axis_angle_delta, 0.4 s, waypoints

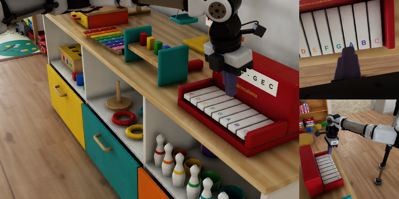R 560 -541 129, 17 -16 -97, -66 -75 1, 0. Camera -307 -571 551, 85 23 -47, 26 -97 0

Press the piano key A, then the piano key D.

position: 1.2 -1.2 -3.8; rotation: -0.21 -0.30 -0.93 4.1
